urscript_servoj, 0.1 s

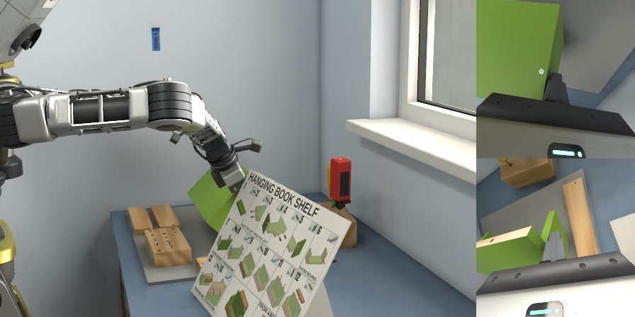R joints 97 33 -115 92 -114 48 88, 582 -131 156, 52 12 -85, -19 -95 -25, 0. L joints 74 27 -70 53 81 -72 1, 639 185 155, 24 -28 -93, 37 91 -18, 0. Torso joints 442. Base. Camera -92 -1554 613, 41 89 -22, 91 -42 -3
servoj([1.6906, 0.5737, -2.0137, 1.5979, -1.9874, 0.8306, 1.5294]) # right
rq_move(255) # right
servoj([1.2945, 0.4674, -1.2133, 0.9178, 1.4126, -1.2589, 0.0234]) # left
rq_move(255) # left
set_torso([0.442])
set_base([0.000, 0.000, 0.0000])

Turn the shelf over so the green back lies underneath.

servoj([1.7057, 0.5643, -1.9872, 1.6091, -1.9732, 0.8264, 1.5317]) # right
servoj([1.3045, 0.4644, -1.1995, 0.9366, 1.4284, -1.2667, 0.0161]) # left
set_base([0.000, 0.000, 0.0003])
